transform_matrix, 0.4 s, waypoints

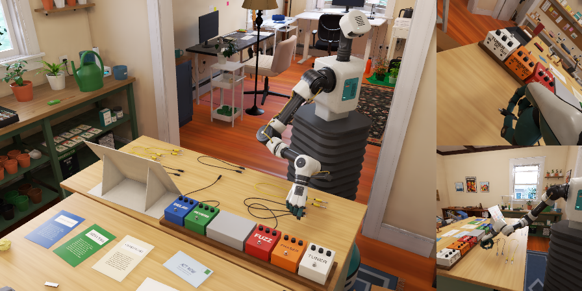R 390 -494 43, 0 0 -100, 67 -74 0, 1, tips 18 34 106, 20 55 108, 7 45 63, -10 42 56, -22 42 51. Base. Camera 1356 -1317 1051, -80 37 -48, 42 91 0
matrix: 0.744 0.668 0.001 0.390 0.668 -0.744 -0.003 -0.494 -0.001 0.002 -1.000 0.043; gripper: 0.001; thumb: 0.018 0.034 0.106; index: 0.020 0.055 0.108; middle: 0.007 0.045 0.063; ring: -0.010 0.042 0.056; little: -0.022 0.042 0.051
base: 0.000 0.000 0.000

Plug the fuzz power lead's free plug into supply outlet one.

matrix: 0.744 0.668 0.001 0.390 0.668 -0.744 -0.004 -0.492 -0.002 0.004 -1.000 0.045; gripper: 0.000; thumb: 0.019 0.041 0.103; index: 0.021 0.048 0.104; middle: 0.007 0.045 0.064; ring: -0.011 0.042 0.056
base: -0.021 -0.015 -0.002
